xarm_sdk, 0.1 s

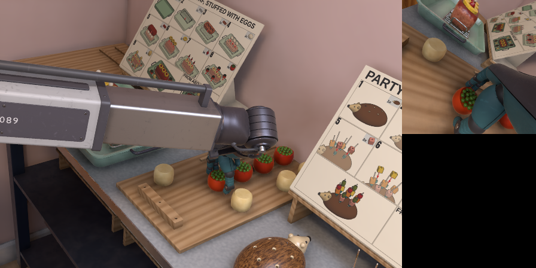R 696 -63 38, 5 -1 -100, 17 99 0, 63, tips 15 8 122, 24 87 123, 6 86 123, -9 31 78, -19 32 70. Base. Camera 82 -802 731, 51 69 -52, 84 -53 12
arm.set_servo_cartesian([696.3, -63.2, 37.8, 180.0, 3.1, 170.1])
arm.set_gripper_position(576)
arm.move_thumb(15.3, 8.4, 121.6)
arm.move_index(23.8, 86.7, 123.2)
arm.move_middle(6.3, 86.3, 122.8)
arm.move_ring(-9.0, 31.4, 78.0)
arm.move_little(-18.5, 31.9, 70.0)
base.move(0.0, 0.0, 0.0)

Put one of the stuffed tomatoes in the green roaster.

arm.set_gripper_position(537)
arm.move_thumb(15.3, 11.4, 121.6)
arm.move_index(23.8, 85.7, 123.2)
arm.move_middle(6.3, 81.3, 122.8)
arm.move_ring(-9.1, 31.4, 77.3)
arm.move_little(-18.3, 32.2, 71.0)
base.move(0.0, -0.2, 0.0)
